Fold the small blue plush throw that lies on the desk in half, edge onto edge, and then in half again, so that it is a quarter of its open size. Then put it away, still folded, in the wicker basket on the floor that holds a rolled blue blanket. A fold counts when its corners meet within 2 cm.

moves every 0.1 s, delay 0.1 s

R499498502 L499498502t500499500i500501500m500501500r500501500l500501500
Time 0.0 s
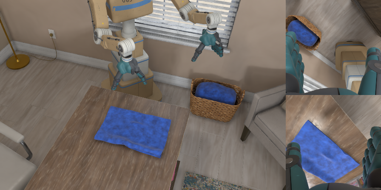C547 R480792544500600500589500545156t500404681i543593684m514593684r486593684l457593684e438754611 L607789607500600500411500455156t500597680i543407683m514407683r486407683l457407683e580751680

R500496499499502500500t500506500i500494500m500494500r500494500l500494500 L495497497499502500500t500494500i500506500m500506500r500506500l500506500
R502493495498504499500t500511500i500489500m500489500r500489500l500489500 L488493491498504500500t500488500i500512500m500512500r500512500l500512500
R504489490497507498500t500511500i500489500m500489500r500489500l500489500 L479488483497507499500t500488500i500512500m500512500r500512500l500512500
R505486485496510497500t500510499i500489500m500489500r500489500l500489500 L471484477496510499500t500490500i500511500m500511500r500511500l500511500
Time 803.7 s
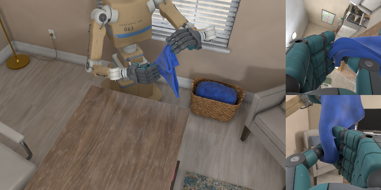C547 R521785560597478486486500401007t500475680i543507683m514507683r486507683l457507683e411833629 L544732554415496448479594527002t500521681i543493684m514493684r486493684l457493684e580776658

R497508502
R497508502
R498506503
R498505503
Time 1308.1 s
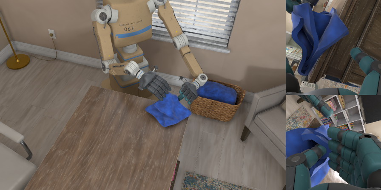C547 R536814541579534449504414449000t500472681i543496675m514496675r486496675l457496675e440834631 L559847553429510431469585544150t500555680i543379668m514379668r486379668l457379668e571805667

hold
Ri500495497m500495497r500495497l500495497
hold
Ri500496497m500496497r500496497l500496497
hold
Ri500496497m500496497r500496497l500496497
Ri500496497m500496497r500496497l500496497
hold
Rt500498499i500496497m500496497r500496497l500496497
Ri500496497m500496497r500496497l500496497
Ri500496497m500496497r500496497l500496497
Ri500497497m500497497r500497497l500497497
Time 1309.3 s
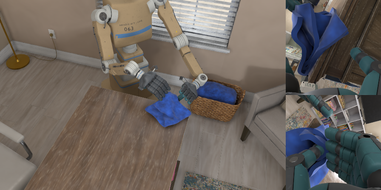C547 R536814541579534449504414449000t500468681i543492672m514492672r486492672l457492672e440834631 L559847553429510431469585544150t500555680i543379668m514379668r486379668l457379668e571805667

Ri500497497m500497497r500497497l500497497
Ri500497497m500497497r500497497l500497497
Ri500497497m500497497r500497497l500497497
Ri500497497m500497497r500497497l500497497
Ri500497497m500497497r500497497l500497497
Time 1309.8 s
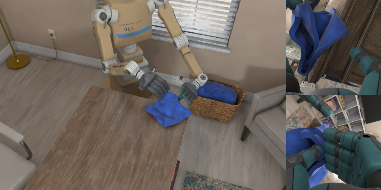C547 R536814541579534449504414449000t500467681i543490669m514490669r486490669l457490669e440834631 L559847553429510431469585544150t500555680i543379668m514379668r486379668l457379668e571805667

Ri500497497m500497497r500497497l500497497
Ri500497497m500497497r500497497l500497497
Ri500497497m500497497r500497497l500497497
Ri500497497m500497497r500497497l500497497
hold
Ri500497497m500497497r500497497l500497497
L497492507
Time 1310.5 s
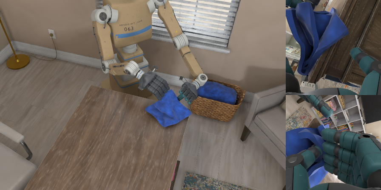C547 R536814541579534449504414449000t500467681i543487666m514487666r486487666l457487666e440834631 L559847553429510431469585544150t500555680i543379668m514379668r486379668l457379668e571805667

Ri500498497m500498497r500498497l500498497 L498486510499500499500
Ri500498497m500498497r500498497l500498497 L499483512
Ri500498497m500498497r500498497l500498497 L499482511498500500500
Ri500497497m500497497r500497497l500497497 L498482510497501500500
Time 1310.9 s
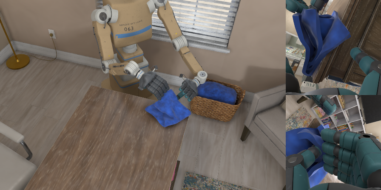C547 R536814541579534449504414449000t500466681i543486664m514486664r486486664l457486664e440834631 L559842556429510430470585543150t500555680i543379668m514379668r486379668l457379668e572816676

Ri500497497m500497497r500497497l500497497 L497481509497501499500
Ri500497497m500497497r500497497l500497497 L495478508497501499500
L494477507497501500500
Ri500498497m500498497r500498497l500498497 L495479506497502500500
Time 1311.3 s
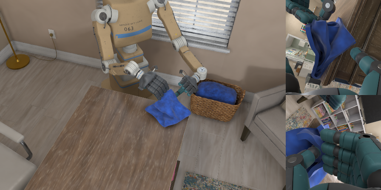C547 R536814541579534449504414449000t500466681i543485663m514485663r486485663l457485663e440834631 L558833559428508431472587540150t500555680i543379668m514379668r486379668l457379668e572820681

L497486504
Ri500498497m500498497r500498497l500498497
Ri500497497m500497497r500497497l500497497
Ri500497496m500497496r500497496l500497496
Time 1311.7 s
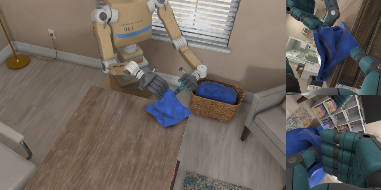C547 R536815541579534449504414449000t500466681i543485661m514485661r486485661l457485661e440834631 L557831560427507432472588539150t500555680i543379668m514379668r486379668l457379668e572820682

Rt500491500i500501501m500501501r500501501l500501501 L499497502
Rt500489500
Rt500489501i500502502r500502502l500502502
Rt500489500
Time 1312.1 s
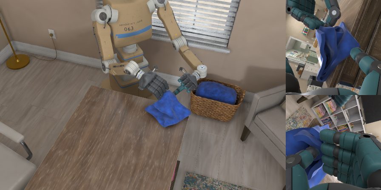C547 R536814541579534449504414449001t500458681i543485661m514485661r486485661l457485661e440834631 L557830560427507432472588539150t500555680i543379668m514379668r486379668l457379668e572820682

Rt500489500
Rt500490499
Rt500491499
hold
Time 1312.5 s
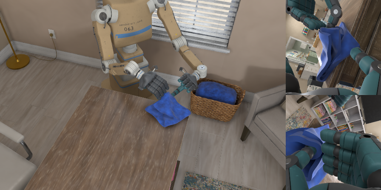C547 R536814541579534449504414449012t500448681i543486662m514486662r486486662l457486662e440834631 L557830560427507432472588539150t500555680i543379668m514379668r486379668l457379668e572820682

hold
hold
hold
R499496501498500498500
R499493501495499496500
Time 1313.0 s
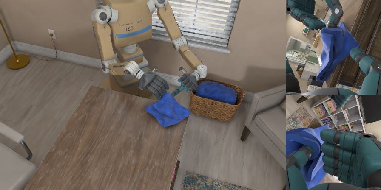C547 R536814541579533449504414450015t500445680i543486662m514486662r486486662l457486662e440834631 L557830560427507432472588539150t500555680i543379668m514379668r486379668l457379668e572820682

R498492501494499495500
R498492501494499495500
R498493501495500495500
R498492500495500495500
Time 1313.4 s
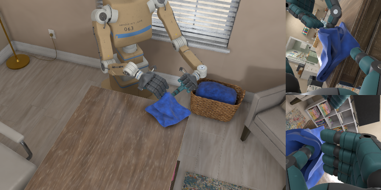C547 R536811541582523447498410457015t500444680i543486662m514486662r486486662l457486662e437836634 L557830560427507432472588539150t500555680i543379668m514379668r486379668l457379668e572820682

R498492500494499495500
R498493501494499495500
hold
R499497501
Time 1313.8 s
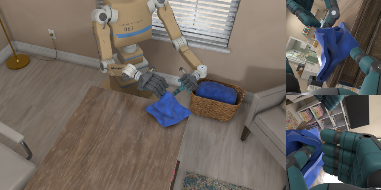C547 R535809541583514446492407464016t500444680i543486662m514486662r486486662l457486662e436837635 L557830560427507432472588539150t500555680i543379668m514379668r486379668l457379668e572820682

hold
hold
L497510500502499499500
L496522498503498499500
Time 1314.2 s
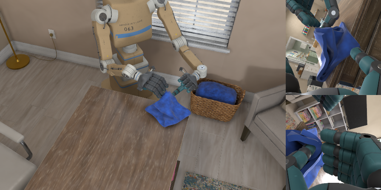C547 R535809541583513446492407465016t500444680i543486662m514486662r486486662l457486662e436837635 L557832559428508432473588540150t500555680i543379668m514379668r486379668l457379668e572821681

L496528498504497499500
L495526496504497499500
L490520489505496498500
L484512481506496497500
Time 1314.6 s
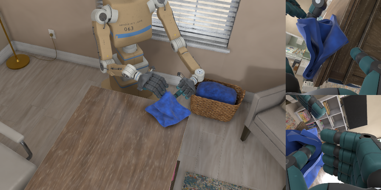C547 R535809541583513446492407465016t500444680i543486662m514486662r486486662l457486662e436837635 L555844556431514429472585544150t500555680i543379668m514379668r486379668l457379668e568821679

L481502477506497497500
L484495478506498497500
L488491485506499496500
L493488493506500494500
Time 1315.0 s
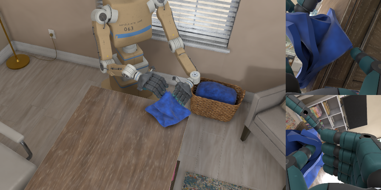C547 R535809541583513446492407465016t500444680i543486662m514486662r486486662l457486662e436837635 L548845547434523429474582551150t500555680i543379668m514379668r486379668l457379668e564816672

L495488497507501493500
L494487497507501494500
L494487497507501493500
L495486498508501492500
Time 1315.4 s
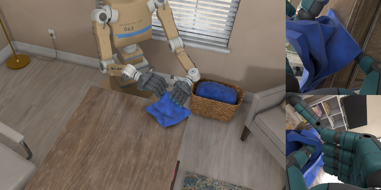C547 R535809541583513446492407465016t500444680i543486662m514486662r486486662l457486662e436837635 L546841544436537433483578560150t500555680i543380668m514380668r486380668l457380668e563813669

L496485498508501492500
L496486499507501493500
L497485500504501495500
L499484501501502498500
